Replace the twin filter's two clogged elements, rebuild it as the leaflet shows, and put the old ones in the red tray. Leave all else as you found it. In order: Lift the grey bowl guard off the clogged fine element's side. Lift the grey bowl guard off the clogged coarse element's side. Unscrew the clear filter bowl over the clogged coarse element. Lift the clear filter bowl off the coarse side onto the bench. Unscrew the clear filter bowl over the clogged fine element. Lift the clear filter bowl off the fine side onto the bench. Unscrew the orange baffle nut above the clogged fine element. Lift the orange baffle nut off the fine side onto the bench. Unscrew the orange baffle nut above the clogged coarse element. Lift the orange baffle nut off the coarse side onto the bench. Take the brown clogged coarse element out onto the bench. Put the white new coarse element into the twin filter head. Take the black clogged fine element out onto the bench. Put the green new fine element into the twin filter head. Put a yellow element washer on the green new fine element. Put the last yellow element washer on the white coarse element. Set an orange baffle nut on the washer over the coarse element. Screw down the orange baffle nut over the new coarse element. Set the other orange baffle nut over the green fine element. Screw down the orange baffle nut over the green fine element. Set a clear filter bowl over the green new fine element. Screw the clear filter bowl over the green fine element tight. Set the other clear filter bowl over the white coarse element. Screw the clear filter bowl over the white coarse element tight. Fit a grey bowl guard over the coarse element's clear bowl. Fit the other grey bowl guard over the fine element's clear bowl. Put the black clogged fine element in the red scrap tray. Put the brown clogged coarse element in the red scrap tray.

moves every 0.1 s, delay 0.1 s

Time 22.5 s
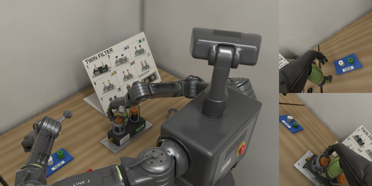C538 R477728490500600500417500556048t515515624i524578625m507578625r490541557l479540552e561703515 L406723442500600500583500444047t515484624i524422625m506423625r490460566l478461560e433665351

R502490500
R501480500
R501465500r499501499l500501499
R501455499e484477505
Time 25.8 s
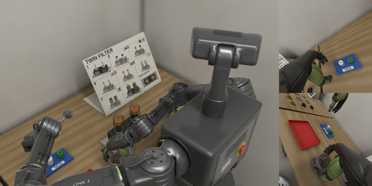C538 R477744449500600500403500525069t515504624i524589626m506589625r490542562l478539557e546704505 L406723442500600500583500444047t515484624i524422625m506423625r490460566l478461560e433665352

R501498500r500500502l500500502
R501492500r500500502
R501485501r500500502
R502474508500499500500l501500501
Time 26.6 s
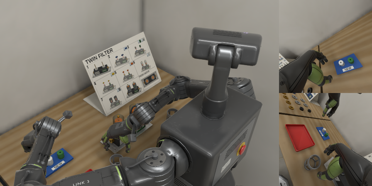C538 R478729457500600500403500523068t515505624i524588626m506588625r490541565l479539560e550695514 L406723442500600500583500444047t515484624i524422625m506423625r490460566l478461560e433665352

R507467540500497500500e524474525
R507469541500497500500e526477521
R507473541500498500500e527480518
R507484536500498500500
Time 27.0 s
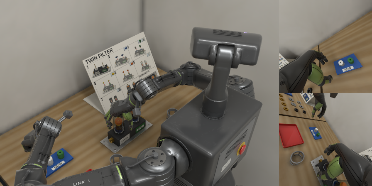C538 R481716475500600500402500519068t515505624i524588626m506588625r490540566l479539560e561685523 L406723442500600500583500444047t515484624i524422625m506423625r490460566l478461560e433665352

R506495528
R504500515500499500500
hold
R501500500
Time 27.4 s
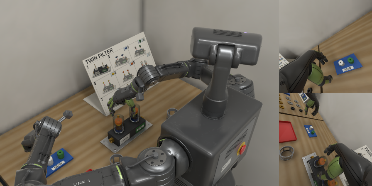C538 R483714485500600500401500517068t515505624i524588626m506588625r490540566l479539560e567684525 L407723442500600500583500444047t515484624i524422625m506423625r490460566l478461560e433665351

hold
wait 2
R501499500
R498498500500500502500
R492496500499500505500
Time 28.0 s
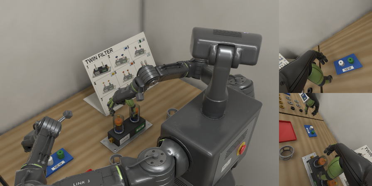C538 R482714485500600500401500517068t515505624i524588626m506588625r490540566l479539560e567684525 L406723442500600500583500444047t515484624i524422625m506423625r490460566l478461560e433665351

R486495501499501507500e498499500
R480493502499501510500e496499499
R475490502500501513500e496497500
R471488501500500515500e495499499
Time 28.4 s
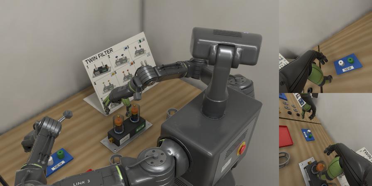C538 R474712485488599499402489518068t515505624i524588626m506588625r490540566l479539560e566683525 L406723442500600500583500444047t515484624i524422625m506423625r490460566l478461560e433665351

R468485501499499518500e496500499
R465483500499497520500e494501498
R465480499501495522500e492500497
R465478496502493523500e493499498
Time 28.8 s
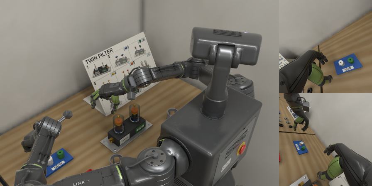C538 R458705485463593498408463515068t515505624i524588626m506588625r490540566l479539560e563683524 L406723442500600500583500444047t515484624i524422625m506423625r490460566l478461560e433665351

R468477493502491523500e493499498
R471477489503488522500e492498498
R477479485505485521500e491499497
R482481480506482520500e491499497
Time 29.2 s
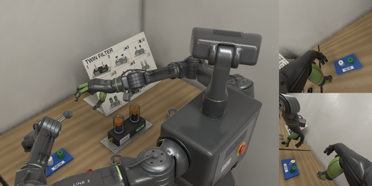C538 R443696482436577494423436500068t515505624i524588626m506588625r490540566l479539560e559682524 L406723442500600500583500444047t515484624i524422625m506423625r490460566l478461560e433665351

R489485476507480518500e491498497
R496490474508478514500e492495498
R504496473509475510500e493492499
R511502475509474506500e494489500
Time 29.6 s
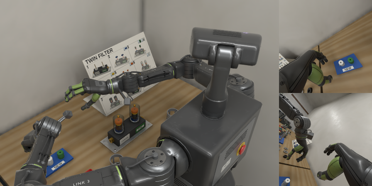C538 R439690469424561477447422467068t515505624i524588626m506588625r490540566l479539560e556679523 L406723442500600500583500444047t515484624i524422625m506423625r490460566l478461560e433665351

R518507480510474500500e497485502
R525513486512475494500e498481503
R529519496514477489500e501478504
R532521505515481485500e500477503
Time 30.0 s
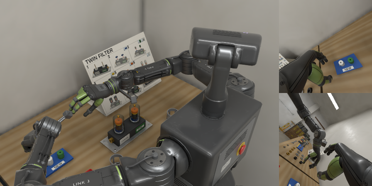C538 R448696463440571463460433437068t515505624i524588626m506588625r490540566l479539560e556672524 L406723442500600500583499444047t515484624i524422625m506423625r490460566l478461560e433665351

R533522514516485482500e502478503
R533522522517489480500e504479503
R532521529517493478500e502479502
R530516532516497479500e504479502
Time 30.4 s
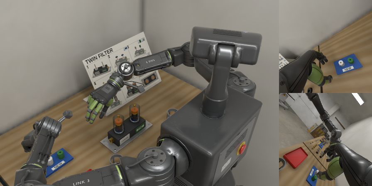C538 R461706470465589472459459419068t515505624i524588626m506588625r490540566l479539560e558662526 L406723442500600500583500444047t515484624i524422625m506423625r490460566l478461560e433665351

R527512531515499481500e504482501
R524508530514501484500e501484500
R520507526512502486500e503489500
R516502521509502490500e502491500
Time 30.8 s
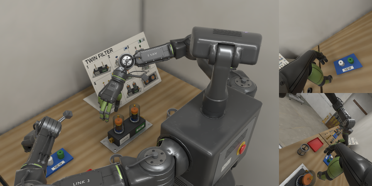C538 R474712485493600494451491413068t515505624i524588626m506588625r490540566l479539560e560656526 L406723442500600500583500444047t515484624i524422625m506423625r490460566l478461560e433665351

R512502515506502493500e501495500
R507500508503501496500
R503499503
R501499500501500500500
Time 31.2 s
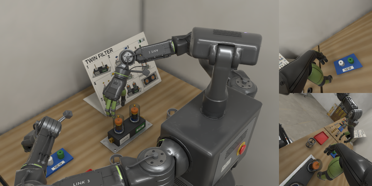C538 R477713490500600499449500414068t515505624i524588626m506588625r490540566l479539560e560654526 L406723442500600500583500444047t515484624i524422625m506423625r490460566l478461560e433665351

hold
R502499499500500500500
R502502500
R502514501
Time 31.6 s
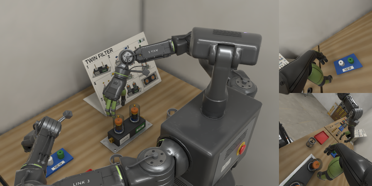C538 R477713490500600500449500414068t515505624i524588626m506588625r490540566l479539560e560654526 L406723442500600500583500444047t515484624i524422625m506423625r490460566l478461560e433665351

R503526501
R502532500
R501528500
R502517500
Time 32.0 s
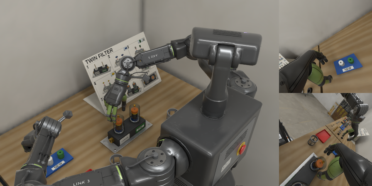C538 R477725490500600500449500414068t515505624i524588626m506588625r490540566l479539560e559661526 L406723442500600500583500444047t515484624i524422625m506423625r490460566l478461560e433665351

hold
hold
hold
Rt500507500i500495500m500493500
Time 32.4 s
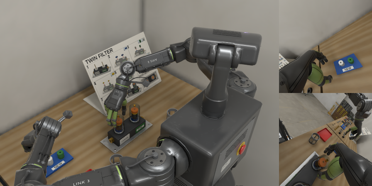C538 R478727490500600500449500414068t515505624i524588626m506588625r490540566l479539560e560661526 L406723442500600500583500444047t515484624i524422625m506423625r490460566l478461560e433665351

Rt500512500i500490500m500488500
Rt500512500i500490500m500488500
R501499500t500509500i500490500m500495500
Rt500502500i500494500
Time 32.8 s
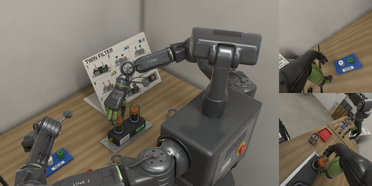C538 R477727490500600500449500414046t515517625i524577626m506577626r490540566l479539560e560661526 L406723442500600500583500444047t515484624i524422625m506423625r490460566l478461560e433665351

Rt500503499i499498499m500497499
Rt500512498i499495499m500492498r500500498l500500498
Rt501520496i499491498m500489497r500500497
R502499500500495500500t501520496i499490498r500500497l501500497
R502499500500475500500t501522496i499488498m499488497r500500497
R502499500500455500500t501521496r500500497l501501497
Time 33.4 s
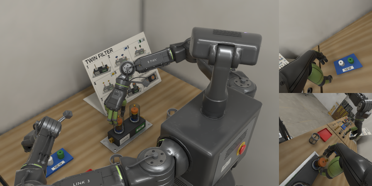C538 R477727490500600500455500411042t517518624i524576625m506576625r490540563l479539557e556663525 L406723442500600500583500444047t515484624i524422625m506423625r490460566l478461560e433665351

R502499499500444500500t497520496m500487497r500500497
R501499499500443500500t492518496m501489497r500500497l500500498
R502499500501443500500t489516496i500490498m502491497r500501497l500500498
R502499500501442500500t489515497i499491499m502492498l500500498
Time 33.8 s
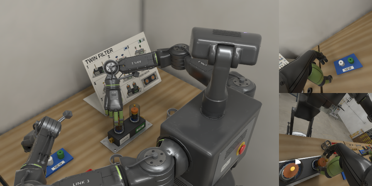C538 R477727490500600500531500405041t520519624i524575625m505575625r490540559l479540554e537666514 L406723442500600500583500444047t515484624i524422625m506423625r490460566l478461560e433665351

R501499499500442500500t493513497i499493499r500501498l500501498
R500499499500443500500i499495499m500491498r500501498
R500499498501444500500t497513498i499496499m500492498l500501499
R501499498501443500500t497512498r499501499l500501499e486496483 Le500499501
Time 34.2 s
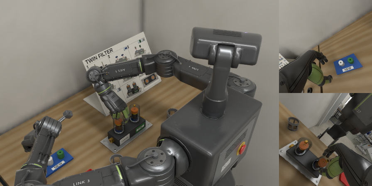C538 R478727491500600499595500469042t515518624i525574625m506575625r490541556l478541552e525664502 L406723442500600500583499444047t515484624i524422625m506423625r490460566l478461560e433665352

R501499498501443501500t498513498r499502499
R502499498501443501500t498514497
R502499498501443500500t498515497i499495499m500491498e503492504
R502499498500443500500t497515497
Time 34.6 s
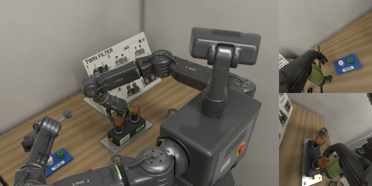C538 R477726491500600500587500549042t516518624i524574625m506575625r490543556l478542551e524660502 L406723442500600500583500444047t515484624i524422625m506423625r490460566l478461560e433664351

R502499498500443500500i499494499
R502499499500443501500t497515497
R502499499500443501500
R503499499500443501500
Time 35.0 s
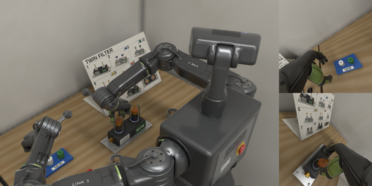C538 R477726491500600500532500595042t515518624i525574625m506576625r490543556l478542551e530653508 L406723442500600500583500444047t515484624i524422625m506423625r490460566l478461560e433664351

R503499500500443500500
R503499500500443500500
R503499500500443501500
R503499500499443501500
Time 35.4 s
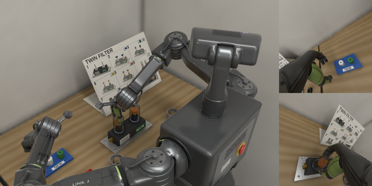C538 R477727490501600501443500582042t515518624i525574625m506575625r490543556l478542551e544647518 L406723442500600500583500444047t515484624i524422625m506423625r490460566l478461560e433664352

R503498501499443500500
R502498501500448501500
R502498501500468502500
hold
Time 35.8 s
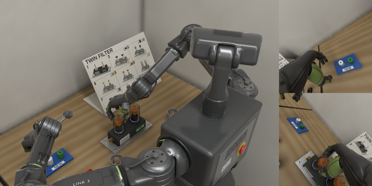C538 R477726490500600501404500527042t516517624i525574625m507575625r490543556l478542551e559646524 L407723442500600500583500444047t515484624i524422625m506423625r490460566l478461560e433664352

hold
hold
R502498501499501500500t498511499i499497500m500494499
R502498501499504500500t499503500i500499500m500498500
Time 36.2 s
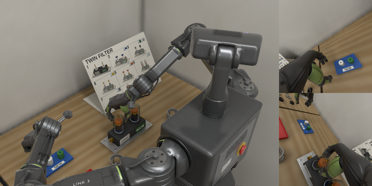C538 R477726490500600501404500526042t516517624i525574625m507575626r490543556l478542551e559645524 L406723442500600500583500444047t515484624i524422625m506423625r490460566l478461560e433664352

R502499501499510501500t500499500i500501500m500501500e495499498
R502499501499517501500t500497500i500503500m500503500
R502499500499532500500t500496500i500506500m500506500
R502500499499546500500t500495500i499508500m500506500r500499502l500499501
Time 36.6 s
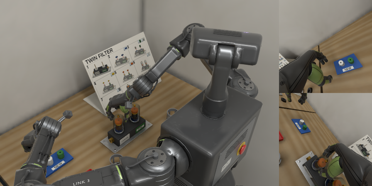C538 R477726491500600500411500545048t515514624i525576625m507577626r490543556l478542551e554646523 L406723442500600500583500444047t515484624i524422625m506423625r490460566l478461560e433664352

R502499498500553500500t500497500i499505500r500498506l501498505
R502499498500555500500t500499500r500499504l500499504e458508475
R502499498500555500500r501497504l501498504
R502499499500554500500t500501500r500499505l501498503
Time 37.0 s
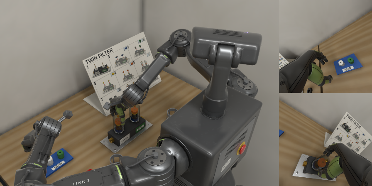C538 R477726490500600500477500597057t515511624i524582625m507582626r490541561l478540555e538650514 L406723442500600500583499444047t515484624i524422625m506423625r490460566l478461560e433664352

R502499499500555500500l501499503
R502500499500555499500r500501503e474507475
R502500499500554499500e475499473
R501498499500554500500r500500501l500500501
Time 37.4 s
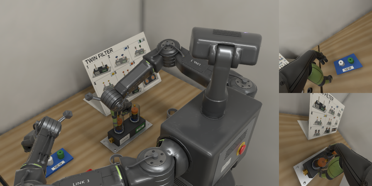C538 R478727490500600500546500589056t515511624i524582625m507582626r490540565l479539558e526653504 L406723442500600500583500444047t515484624i524422625m506423625r490460566l478461560e433664352

R501498499500554501500e490530491
R502500501500554500500
R503501502500554500500
R502499501500554500500
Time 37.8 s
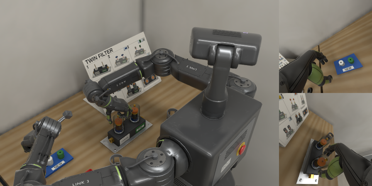C538 R477726490500600500598500519056t515511624i524582625m507582626r490540566l479538559e523663501 L406723442500600500583500444047t515484624i524422625m506423625r490460566l478461560e433664352

R502499500500554500500e503505503
R502500500500554501500
R502499501500555501500e518501520
R503499501500554500500
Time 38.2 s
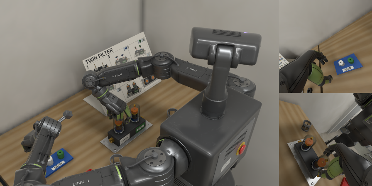C538 R477727490500600500587500451056t515511624i524582625m507582626r490540566l479538559e528665506 L406723442500600500583500444047t515484624i524422625m506423625r490460566l478461560e433664352

R502498501500554500500
R502499500500554501500
R502499500500554501500e545506532
R502499500500554501500
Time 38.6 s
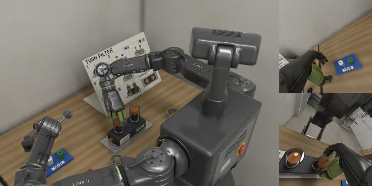C538 R478727490501600500515500401056t515511624i524582625m507582626r490540566l479538559e543667518 L406723442500600500583500444047t515484624i524422625m506423625r490460566l478461560e433664351

R502499500500554501500
R502498500500550502500
R502498499500531502500
hold
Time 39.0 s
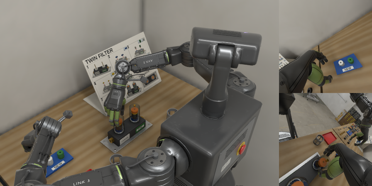C538 R478726490501600500451500413056t515511624i524582625m507582626r490540566l479538559e560664526 L407723442500600500583500444047t515484624i524422625m506423625r490460566l478461560e433664351

R501499499500502501500
hold
hold
R501500501t500505500i500495500m500494500
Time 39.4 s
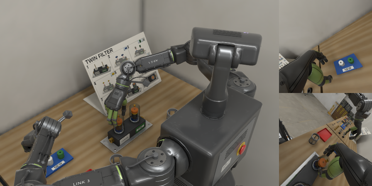C538 R478726490500600500449500414056t515511624i524582625m507582626r490540566l479538559e560664527 L406723442500600500583499444047t515484624i524422625m506423625r490460566l478461560e433664351

R500499501
Rt500505500i500495500m500494500
R501499500t500504500i500495500m500495500
Rt500504500m500499499
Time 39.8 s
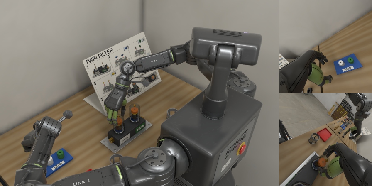C538 R477726490500600500449500414046t515516625i524577625m507576626r490540566l479538559e560664527 L406723442500600500583500444047t515484624i524422625m506423625r490460566l478461560e433664351

R502499500500496500500t500507499m500496498r500500499l500501500
R502499501500477500500t501515498i499494499m499492498r500500497l501501498
R502499500500456500500t501521495i499490498m499489497
R501499500500446500500i499489498r500500497l501500497
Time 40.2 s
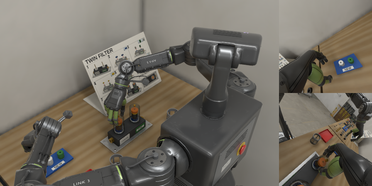C538 R477726490500600500479500402043t516519624i524576625m506576625r490540564l479539558e553667523 L406723442500600500583500444047t515484624i524422625m506423625r490460566l478461560e433664351

R501499499500444500500t501520496i499487498m500487497r500500497
R502499499501444500500t500519496l500500498
R502499500501443500500i499488498m500488497r500500497l500500498
R502499500501443500500t499518496i499490498m500490497l500501498
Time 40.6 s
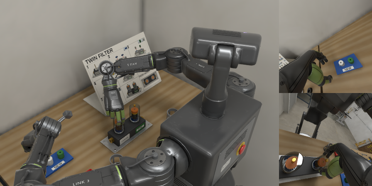C538 R477726490500600500558500418042t516518624i524575625m506574625r490540560l479539555e533667511 L406723442500600500583500444047t515484624i524422625m506423625r490460566l478461560e433664351

R502499500501443500500t499517497i499491499m500491498r500501497l500501498e468491468
R502499500501443500500t499516497m500492498l500501498
R502499501501444500500i499492499r500501498l500501498
R502499500501444500500t499515497r500501498
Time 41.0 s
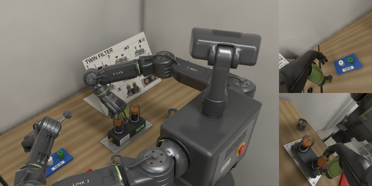C538 R477726490500600499598500478042t516518624i524575626m506574625r490541558l478541552e524663501 L406723442500600500583500444047t515484624i524422625m506423625r490460566l478461560e433664352

R502499500501444500500l500501499e498494499
R502499500501443501500t499514498i500493499r499501499
R502499500500444501500r499502499
R502499500500444501500
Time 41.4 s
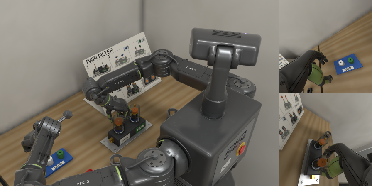C538 R478726490500600500576500566043t516517624i524575626m506574625r490542556l478542551e525659503 L406723442500600500583499444047t515484624i524422625m506423625r490460566l478461560e433665352

R501499500500444500500
R501499500501444500500
R502499500500444500500
R502499500500444500500m501493499
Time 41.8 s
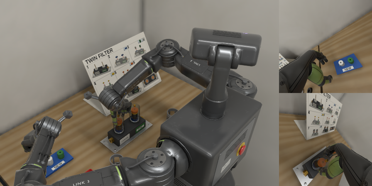C538 R477726490500600500513500599043t515517624i524575626m506574625r490543556l478542551e533651510 L406723442500600500583500444047t515484624i524422625m506423625r490460566l478461560e433665352

R502499500500444500500
R502499500500444500500t499514498
R502499500500444500500t499513498m500493498
R502499500499445500500
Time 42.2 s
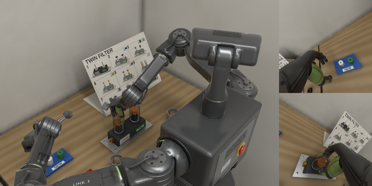C538 R478726490501600501427500569043t515517624i524575626m507575626r490543556l478542551e549646520 L406723442500600500583500444047t515484624i524422625m506423625r490460566l478461560e433665352

R502499500499449501500t499512498i499494499e537493516
R502499500499467501500
R501499500500488501500t500512498i499493499
R501499500t500513498
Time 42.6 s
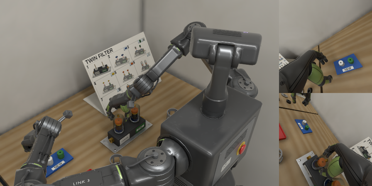C538 R478726490500600500403500526043t515518624i524576626m507575626r490543556l478542551e559644524 L406723442500600500583500444047t515484624i524422625m506423625r490460566l478461560e433664351

Ri499492499
Rt500510499i499494499m500494499
R502499500499502500500t500503500i500498500m500498500
R502499500499504500500t500499500i500501500m500501500
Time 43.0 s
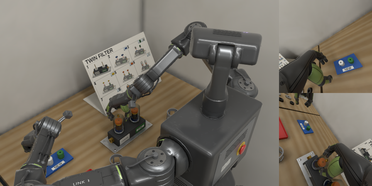C538 R478726490500600500404500526043t514517624i524575626m507575626r490543556l478542551e559644524 L406723442500600500583500444047t515484624i524422625m506423625r490460566l478461560e433664351

R502499500500509500500t500497500i500503500m500503500
R502499500500517500500t500495500i500505500m500505500
R501499500500532500500t501494500i500506500m500507500r500498504l501498503
R500499500500546500500t501497500i500504500m500504499l500499503
